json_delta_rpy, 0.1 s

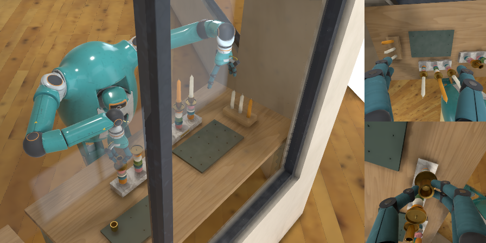R 372 -155 187, 0 0 -100, -91 -42 0, 21, tips 0 -19 146, 12 20 147, -12 18 146. L 445 367 394, 0 0 -100, 0 -100 0, 126, tips 0 75 145, 12 -74 147, -12 -74 147. Base. Camera 1395 -740 1432, -55 50 -67, 67 74 1

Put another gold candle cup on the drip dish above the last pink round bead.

{"right": {"position": {"x": 0.0, "y": -0.1, "z": -1.1}, "grip": 0.05}}
